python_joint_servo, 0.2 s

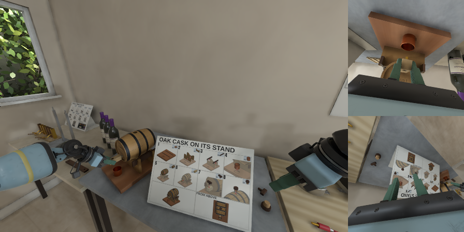R joints -21 109 64 130 -79 72 -147, 423 -276 294, 39 21 -89, -43 90 3, 38. L joints 108 46 -99 62 -61 40 142, 712 326 120, 54 -44 -72, 64 76 2, 23. Torso joints 449. Base. Camera 182 0 564, 94 0 -34, 0 -100 0
right.servo_j([-0.362, 1.899, 1.117, 2.261, -1.380, 1.265, -2.571])
right.gripper.move(0.038)
left.servo_j([1.891, 0.807, -1.729, 1.089, -1.071, 0.697, 2.473])
left.gripper.move(0.023)
torso.move(0.449)
base.move(0.000, 0.000, 0.000)

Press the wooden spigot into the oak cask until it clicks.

right.servo_j([-0.363, 1.898, 1.117, 2.261, -1.381, 1.265, -2.572])
left.servo_j([1.885, 0.777, -1.720, 1.054, -1.063, 0.699, 2.463])
left.gripper.move(0.000)
